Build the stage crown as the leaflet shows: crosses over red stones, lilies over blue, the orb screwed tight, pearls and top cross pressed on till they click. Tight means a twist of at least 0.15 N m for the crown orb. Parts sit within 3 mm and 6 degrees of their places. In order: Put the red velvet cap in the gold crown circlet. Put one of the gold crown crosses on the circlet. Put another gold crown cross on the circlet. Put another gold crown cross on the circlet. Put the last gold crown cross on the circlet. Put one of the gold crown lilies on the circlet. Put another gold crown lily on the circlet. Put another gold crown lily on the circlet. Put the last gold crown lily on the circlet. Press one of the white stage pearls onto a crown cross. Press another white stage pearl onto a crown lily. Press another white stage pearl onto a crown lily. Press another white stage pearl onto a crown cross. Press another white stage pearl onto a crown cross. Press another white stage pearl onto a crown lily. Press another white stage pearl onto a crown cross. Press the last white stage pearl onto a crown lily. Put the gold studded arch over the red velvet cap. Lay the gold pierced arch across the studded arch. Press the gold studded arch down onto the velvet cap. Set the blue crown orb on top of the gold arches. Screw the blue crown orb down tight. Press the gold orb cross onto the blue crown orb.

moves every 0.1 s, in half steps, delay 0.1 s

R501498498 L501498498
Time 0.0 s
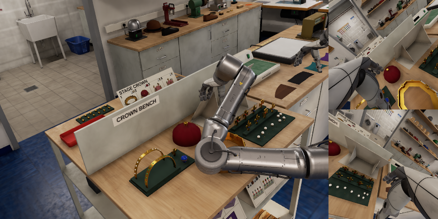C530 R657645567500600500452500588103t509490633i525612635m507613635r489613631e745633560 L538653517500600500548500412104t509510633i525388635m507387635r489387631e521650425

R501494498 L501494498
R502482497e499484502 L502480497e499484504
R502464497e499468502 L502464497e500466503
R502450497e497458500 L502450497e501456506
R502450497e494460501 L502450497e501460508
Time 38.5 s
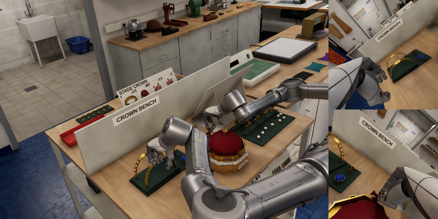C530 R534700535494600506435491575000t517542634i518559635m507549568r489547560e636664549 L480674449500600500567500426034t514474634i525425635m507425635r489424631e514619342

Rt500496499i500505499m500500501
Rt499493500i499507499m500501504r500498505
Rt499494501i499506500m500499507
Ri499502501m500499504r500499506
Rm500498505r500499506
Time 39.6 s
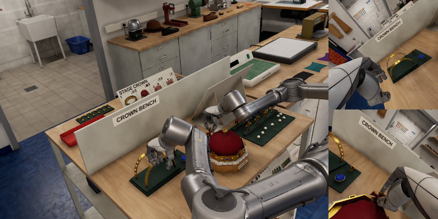C530 R534700536494600506435491575005t516535634i517566635m507547579r489544571e636664549 L480674449500600500567500426034t514474634i525425635m507425635r489424631e514619342

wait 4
R504472502e495482504
R507448502t500499500i500501500e497468508
R523444512e510470515
R545452525e531478524
R569476541e560490533
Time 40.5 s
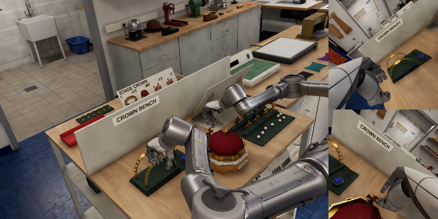C530 R536692537494600506435491575006t516534634i517566635m507547580r489544571e637660551 L480674449500600500567500426034t514474634i525425635m507425635r489424631e514619342

R587502552
R593514557499500498500
R593518557
R593516557e602500524
R593516557499500498500e602496518
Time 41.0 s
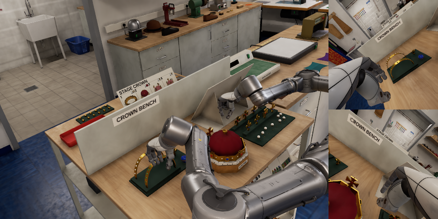C530 R557691551494600506434491575006t516534634i517566635m507547580r489544571e660660560 L480674449500600500567500426034t514474634i525425635m507425635r489424631e514619342

R593516557e603492512
R593518557499500498500
R593516557
R593516557499500498500 L503498500
R593516557
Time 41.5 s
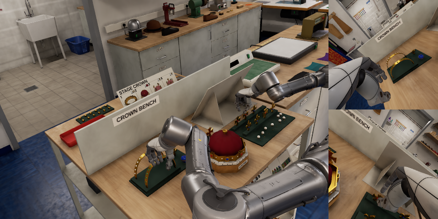C530 R582696566494600506434492575006t516534634i517566635m507547580r489544571e689658563 L480674449500600500567500426034t514474634i525425635m507425635r489424631e514619342

R593516557499500498500
R595516556e592466482
R592516555499500498500
R585514551
R575514544
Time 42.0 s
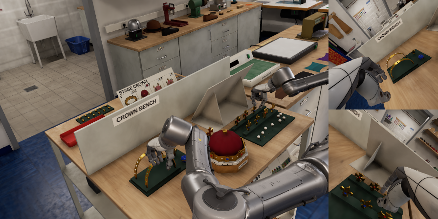C530 R607701582496600505434494575006t516534634i517566635m507547580r489544571e716651559 L480674449500600500567500426034t514474634i525425635m507425635r489424631e514619342

R553516531
R531518518
R515510508
hold
hold
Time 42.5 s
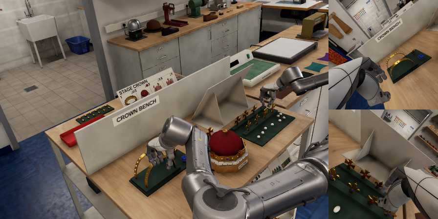C530 R619705590496600504434494575006t516534634i517566635m507547580r489544571e727647555 L480674450500600499567500426034t514474634i525425635m507425635r489424631e514619342

R500498497
hold
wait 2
R499500498
hold
hold
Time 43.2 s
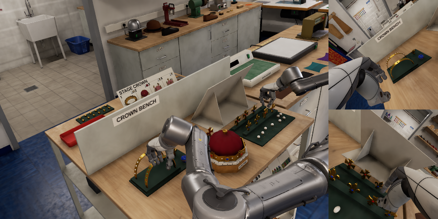C530 R619705590496600504434494575006t516534634i517566635m507547580r489544571e726647555 L480674449500600499567500426034t514474634i525425635m507425635r489424631e514619342

hold
R502518499
R502538499t501506498i501494498m500500499r500500499
R503542500t500501500i500499500m500500501r500499500
R503534500t500503499i500497499m499500500r500500499
R502518499t501511497i502489497m500500498r500500498
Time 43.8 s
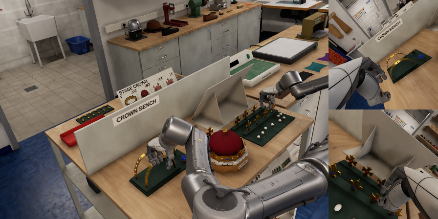C530 R619712590496600504434494575001t516537633i518563634m507547580r489543571e726652555 L480674449500600499567500426034t514474634i525425635m507425635r489424631e514619342

Rt502522492i504479491m500500496r500500497
Rt501519493i503482492r500500497
Rt499498501i498502501m500500502r500500502
Rt501513495i501488495m500500501r500500501
Rt503527487i506474486m500500497r500501498
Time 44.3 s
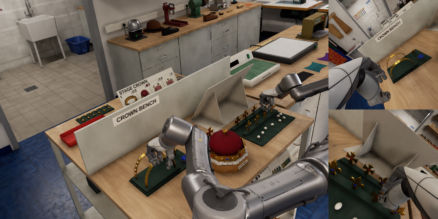C530 R619714590496600504434494575000t517543632i518557633m507547577r489543568e726653554 L480674449500600500567500426034t514474634i525425635m507425635r489424631e514619342

Rt504532483i507469481r500500497
Rt504532483i507469481m500500497r500500497
Rt504532483i507469481m500500497r500500497
Rt504532483m500500497
Rt504532483m500500497r500501497
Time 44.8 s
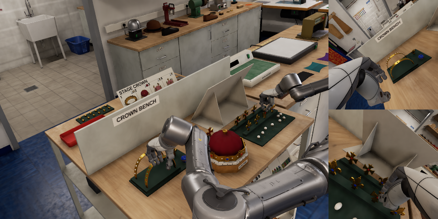C530 R619714590496600504434494575000t518544632i518556633m507547574r489544565e726653554 L480674450500600499567500426034t514474634i525425635m507425635r489424631e514619342

Rt504532483m500500497r500501497
R502494499t503532483m500500497
R502474499t503532483m500501497r500501498
R500450497500498500500t503532483
R498428494500494500500t503532483r499501499e501450507
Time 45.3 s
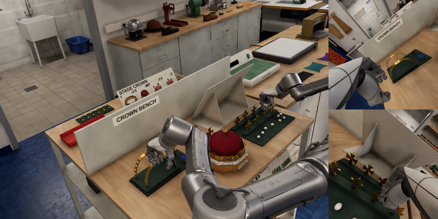C530 R619712590496600504434494575000t518544632i518557633m507548569r489545561e726652554 L480674450500600499567500426034t514474634i525425635m507425635r489424631e514619342

R490414488500490500500t503532483
R477416473500482500500t503532483
R461426457500474500500t503532483r500501500
R443444443500468500500t503532483
R433460434500466500500t503532483
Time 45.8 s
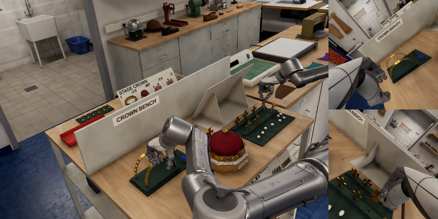C530 R614692585495600504424494565000t518544632i518557633m507548568r488546560e725640556 L480674449500600499567500426034t514474634i525425635m507425635r489424631e514620342

R430470428498466501500t503532483
R429472426498466501500t503532483
R429472426498464501500t503532483
R429472426498464501500t503532483e426500521
R429474426500466500500t503532483e422498519
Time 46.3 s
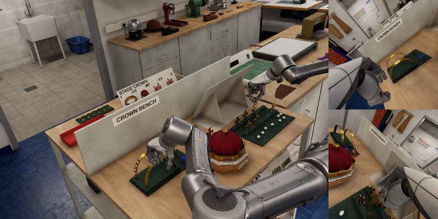C530 R594683565494600502407494537000t518544632i518557633m507548568r489547560e710642562 L480674450500600499567500426034t514474634i525425635m507425635r489424631e514620342

R429474426500466500500t503532483i507468480e419502516
R429472426498466501500t503532483e417498513
R429472426498466501500t502532483
R429472426500466503500t502532483
R429472426500466503500t502532483
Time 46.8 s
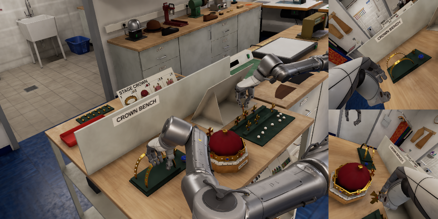C530 R574677545495600500400495505000t518544632i518557633m507548568r489547560e688641566 L480674449500600499567500426034t514474634i525425635m507425635r489424631e514620342

R430474428498466501500t502532483
R430472428498466501500t502532483
R430472428500466503500t502532483
R430472428500466503500t502532483
R430472428498466501500t502532483
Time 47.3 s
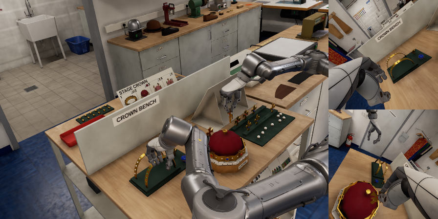C530 R554670525494600498404494473000t518544632i518557633m507548568r489547560e662638564 L480674449500600499567500426034t514474634i525425635m507425635r489424631e514620342

R432476429498466501500t502532483
R438492434500466503500t502532483e417494468
R449516444500468503500t502532483
R465552462500474503500t502532483
R482584479498482501500t502532483
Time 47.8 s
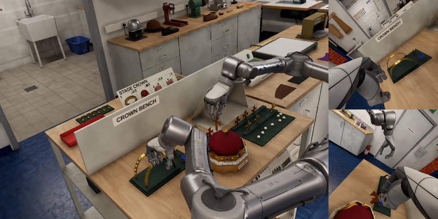C530 R536667506495600496418494443000t518544632i518557633m507548568r489547560e639636556 L479674449500600500567500426034t514474634i525425635m507425635r489424631e514619342

R495592494500488503500t502532483
R502584499500492503500t502532483
R502562499498494501500t502532483
R500540497t502532483
R499518498t502532483
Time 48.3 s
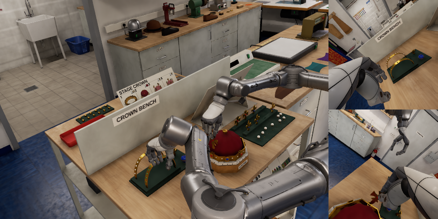C530 R533689503495600495425492434000t518544632i518557633m507548568r489547560e635650553 L480674450500600499567500426034t514474634i525425635m507425635r489424631e514619342

R500504500501500502500t502532483
Rt502531483
Rt502531483
R506498500t501532483
Rt501532483
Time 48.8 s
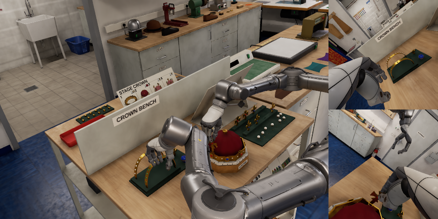C530 R532692503494600495426492433000t518544632i518557633m507548568r489547560e635652552 L480674449500600500567500426034t514474634i525425635m507425635r489424631e514619342

R503500500498502501500t501532483
R498502501494502502500t501532483
R497504503494502502500t501532483
R498506501t501532483
R499504498t501532483
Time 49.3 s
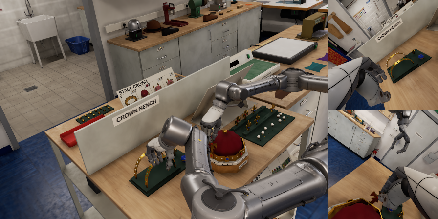C530 R531693503493599492425490435000t518544632i518557633m507548568r489547560e636653552 L480674449500600500567500426034t514474634i525425635m507425635r489424631e514619342

R500504497t501532483
R500506497t501532483
R503506500t501532483
R506508500t501532483
R506508500t501532483
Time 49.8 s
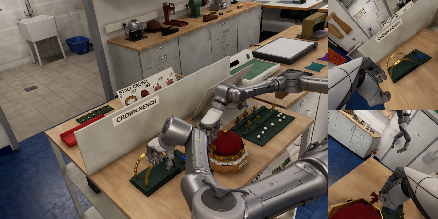C530 R531695503493599492425489435000t518544632i518557633m507548568r489547560e635655551 L480674449500600500567500426034t514474634i525425635m507425635r489424631e514619342

R504508499t501532483
R503508500t501531483
R503508500t501531483
R503508500t501532483e496500498
R504508499t501532483e497500500
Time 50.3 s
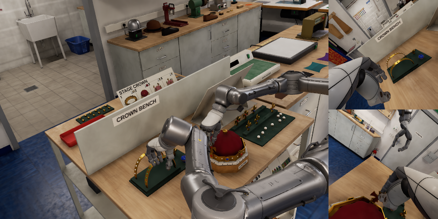C530 R531698503493599492425489435000t518544632i518556633m507548568r489547560e636656551 L480674449500600500567500426034t514474634i525425635m507425635r489424631e514619342

R504506499t501532483
R503504500t501531483
Rt501531483
Rt501531483
Rt500532483
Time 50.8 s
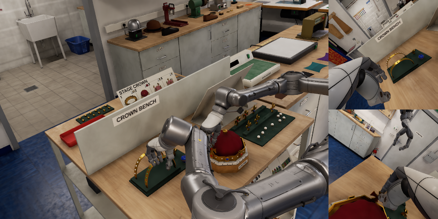C530 R531700503493599492425489435000t518544632i518556633m507548568r489547560e636657551 L480674449500600500567500426034t514474634i525425635m507425635r489424631e514619342

Rt500531483
Rt500531483i507467480
Rt500531483
R506496500t500532483
Rt500532483
Rt500532483
Rt500532483
Rt500532483
Rt499525488i505474486
Rt500509497i502491496
Rt500499500i500501500
hold
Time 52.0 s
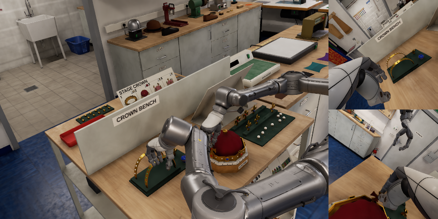C530 R531700503493599492425489435000t518543632i519557634m507548568r489547560e636657552 L480674449500600500567500426034t514474634i525425635m507425635r489424631e514619342

hold
Rt500500499i500500499
Rt500499500i500501500
Rt500499500
Rt500499500
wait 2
R502474499
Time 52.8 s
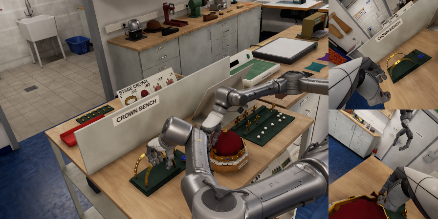C530 R531700504493599492425489435000t517540632i518560634m507548568r489547560e636656552 L480674449500600500567500426034t514474634i525425635m507425635r489424631e514619342

R503448500
R507430502500506500500t499498501i499502500m500499503r500499503
R512422508499512498500t499496502i499505501m500500505r500497506
R522432526499520498500t499496501i499505501m500497506r501497507
R532452541500528500500t499497501i499504501m500499507r501498506
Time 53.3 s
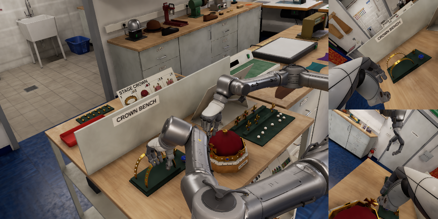C530 R532684505493599492421489440002t516537634i517563635m507548572r489545565e637649554 L480674449500600500567500426034t514474634i525425635m507425635r489424631e514619342

R542478556500534500500m500501505r500499504
R549500563500534497500m500501504r500500503
R553514568500536497500
R555520571502536499500m499500502e569512520
R555522571502536499500i500501500e570510517
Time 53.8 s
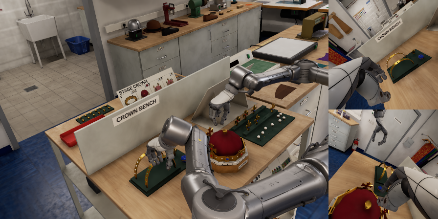C530 R544682522492600495406491469005t516535634i517566635m507547579r489543571e652647561 L480674449500600500567500426034t514474634i525425635m507425635r489424631e514619342

R555522571500536497500m500500501
R557524573500536497500
R555522574502534499500
R554520572502534499500
R554520572502536499500
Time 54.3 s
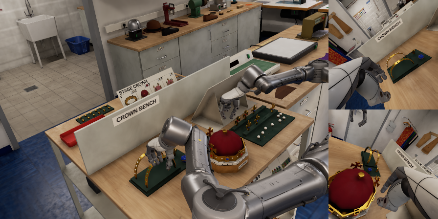C530 R558688542492600498400492502006t516535634i517567635m507547580r489544571e672651564 L480674449500600500567500426034t514474634i525425635m507425635r489424631e514619342

R554522572502536499500
R554522572502536499500
R555522574500536497500
R555522574500536497500
R554522572502536499500e539504496
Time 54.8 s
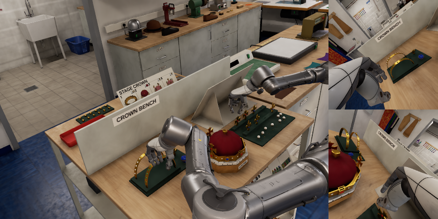C530 R572694563493600501407493535006t516535634i517567635m507547580r489544571e687654564 L480674449500600500567500426034t514474634i525425635m507425635r489424631e514619342

R555522574502536499500
R555522571502536499500
R554520569502536499500
R549518566502532499500
R542518556502528499500
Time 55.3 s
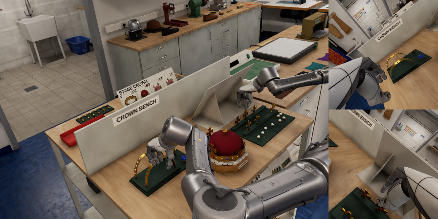C530 R587701583495600503424494565006t516535634i517567635m507547580r489544571e698656563 L480674449500600500567500426034t514474634i525425635m507425635r489424631e514619342

R528518536502520499500
R517520520502512499500
R507512508502506499500
hold
hold
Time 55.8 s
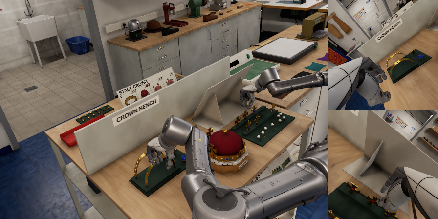C530 R592705591496600504433495574006t516535634i517567635m507547580r489544571e701659562 L480674449500600500567500426034t514474634i525425635m507425635r489424631e514619342

hold
hold
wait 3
R502520499t500502500i500499500
R501538502t501506498i501494498m500500499r500500499
R501542502500502500500t500501500i500499500m499500500r500500501e496520495
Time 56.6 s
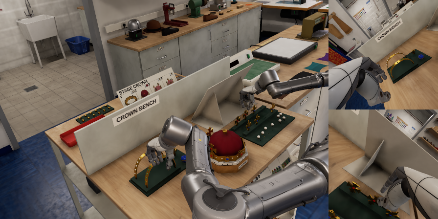C530 R592708591496600504433495574004t516536634i517566635m507547580r489544571e700660561 L480674449500600500567500426034t514474634i525425635m507425635r489424631e514619342

R503532500t500503499i500498499r499500500
R502516499t501508498i501493498m500500498r500500498
Rt501515495i502486495m501500496r500500497
R502500499t501512496r500500497
Rt499499501i499502501m500500502r500500502
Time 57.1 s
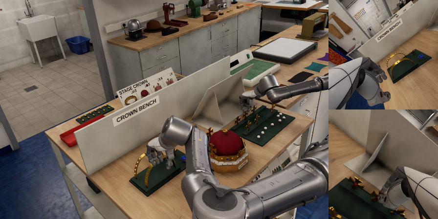C530 R591714591497600504434495575000t518544632i518558633m507547577r489544569e700663560 L480674449500600500567500426034t514474634i525425635m507425635r489424631e514619342

Rt501514495i502488495m500500501r500500501
Rt503528486i505474486m500500497r500501498
Rt504532482i507469482r500500497
Rt504532482i507468481m500500497r500500497
Rt504531483m500500497r500500497
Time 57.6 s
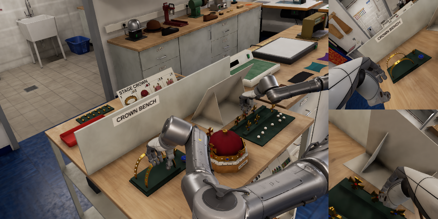C530 R591714591496600504434495575000t518546632i518558633m507547574r489544567e700663560 L480674449500600499567500426034t514474634i525425635m507425635r489424631e514619342

Rt504531483m500500497
Rt504531482m500500497r500501497
Rt504531482m500500497r500501497
R504494499t504531482m500500497r500501497
R504476499t503531483m500501498r500501498
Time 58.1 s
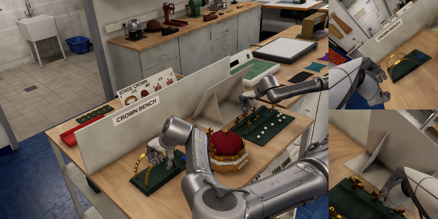C530 R591714591496600504434495575000t518546632i518558633m507547570r489545562e700663560 L480674449500600500567500426034t514474634i525425635m507425635r489424631e514619342

R500454497500498500500t503531483m500501498
R497444490500488500500t503531483r500501499
R496442483500478500500t503531483
R491456471500470500500t503531483
R486472462500466500500t503531483
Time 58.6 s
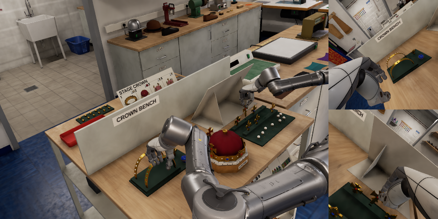C530 R590702588496600504426494567000t518546632i518558633m507548568r489546560e701657562 L480674449500600500567500426034t514474634i525425635m507425635r489424631e514619342

R484484456498466501500t503531483
R482488455498466501500t503531483
R482488455498464501500t503531483
R482486455498464501500t503531483e494480505
R484486453498464501500t503531483
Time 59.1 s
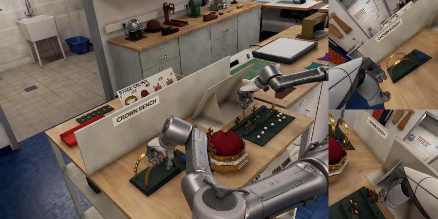C530 R585699576495600502408494539000t518546632i518558633m507548568r489546560e701653563 L480674449500600499567500426034t514474634i525425635m507425635r489424631e514619342

R484486453498464501500t503531483
R482486455498466501500t503531483
R482486455500466503500t503531483
R482488455498464501500t503531483
R484488453500464500500t503531483
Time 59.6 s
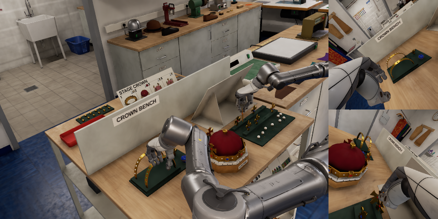C530 R580695563493600500400493506000t518546632i518558633m507548568r489546560e698648564 L480674449500600499567500426034t514474634i525425635m507425635r489424631e514619342

R484486453500466500500t503531483
R482486455498466501500t503531483
R482488455498464501500t503531483
R482488455500464500500t503531483
R484486453500464500500t503531483
